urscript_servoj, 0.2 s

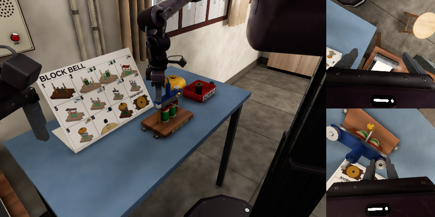R joints 71 30 -99 99 -75 -19 142, 402 -89 972, 0 0 -100, -28 96 0, 25. L joints -32 125 11 100 -60 24 120, 451 441 1158, 0 0 -100, 0 100 0, 110. Torso joints 920. Base. Camera 180 572 1382, 25 -79 -56, -96 -29 0
servoj([1.2437, 0.5174, -1.7225, 1.7352, -1.3055, -0.3320, 2.4822]) # right
rq_move(198) # right
servoj([-0.5512, 2.1754, 0.1968, 1.7450, -1.0461, 0.4243, 2.0916]) # left
rq_move(0) # left
set_torso([0.920])
set_base([0.000, 0.000, 0.0000])

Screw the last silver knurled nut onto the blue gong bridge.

servoj([1.2328, 0.5149, -1.7158, 1.7337, -1.3044, -0.3467, 2.6555]) # right
rq_move(173) # right
servoj([-0.5546, 2.1747, 0.1967, 1.7440, -1.0436, 0.4230, 2.0913]) # left
set_torso([0.921])
set_base([0.000, 0.000, 0.0002])
